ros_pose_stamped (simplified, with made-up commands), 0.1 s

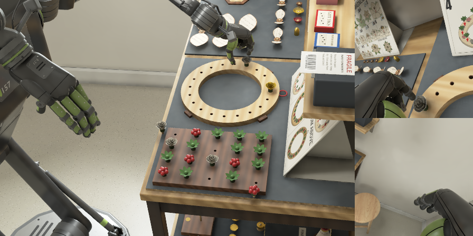R 446 -228 499, 0 0 -100, 100 0 0, 96, tips 15 -12 123, 21 106 124, 4 106 125, -13 107 122, -28 104 102. L 479 560 75, 3 4 -100, -52 -85 -5, 30, tips 15 -15 124, 15 -78 125, 6 -43 74, -10 -40 66, -22 -39 59. Base. Camera 1036 -837 1217, -37 63 -68, 90 43 -9
right_pose: {position: {x: 0.4459, y: -0.2275, z: 0.4992}, orientation: {x: -0.707, y: -0.707, z: 0.001, w: 0.001}}
right_gripper: {position: 0.0960}
right_thumb: {thumb_x: 0.0150, thumb_y: -0.0120, thumb_z: 0.1231}
right_index: {index_x: 0.0211, index_y: 0.1056, index_z: 0.1242}
right_middle: {middle_x: 0.0040, middle_y: 0.1062, middle_z: 0.1253}
right_ring: {ring_x: -0.0125, ring_y: 0.1067, ring_z: 0.1216}
right_little: {little_x: -0.0281, little_y: 0.1044, little_z: 0.1022}
left_pose: {position: {x: 0.4794, y: 0.5595, z: 0.0751}, orientation: {x: -0.963, y: 0.270, z: -0.008, w: 0.025}}
left_gripper: {position: 0.0304}
left_thumb: {thumb_x: 0.0155, thumb_y: -0.0154, thumb_z: 0.1244}
left_index: {index_x: 0.0149, index_y: -0.0783, index_z: 0.1255}
left_middle: {middle_x: 0.0057, middle_y: -0.0432, middle_z: 0.0737}
left_ring: {ring_x: -0.0099, ring_y: -0.0401, ring_z: 0.0658}
left_little: {little_x: -0.0217, little_y: -0.0391, little_z: 0.0594}
base: {forward: 0.0000, left: 0.0000, turn_left: 0.000}

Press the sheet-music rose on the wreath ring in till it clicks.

right_pose: {position: {x: 0.4459, y: -0.2276, z: 0.4992}, orientation: {x: -0.707, y: -0.707, z: 0.000, w: 0.001}}
left_pose: {position: {x: 0.4748, y: 0.5520, z: 0.0707}, orientation: {x: -0.963, y: 0.269, z: -0.008, w: 0.024}}
left_gripper: {position: 0.0303}
left_index: {index_x: 0.0157, index_y: -0.0784, index_z: 0.1252}
left_middle: {middle_x: 0.0057, middle_y: -0.0432, middle_z: 0.0738}
left_ring: {ring_x: -0.0099, ring_y: -0.0400, ring_z: 0.0657}
left_little: {little_x: -0.0215, little_y: -0.0390, little_z: 0.0594}
base: {forward: 0.0001, left: 0.0003, turn_left: 0.000}
